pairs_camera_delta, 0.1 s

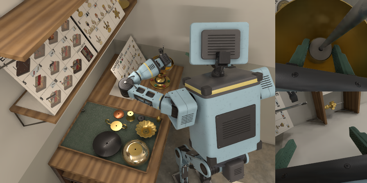R 365 -296 1526, -87 -49 0, 30 -54 -79, 110. L 178 -191 1660, 2 6 100, 100 1 -2, 47. Base. Camera 1274, -1 -67 -74

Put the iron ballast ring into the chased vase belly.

R: position x=+0 y=+0 z=+0 | L: position x=+1 y=+1 z=+0 rotation rx=+0.1 ry=+0.0 rz=+0.0 grip=-10 | base forward=+0 left=+0 turn_left=+0.0
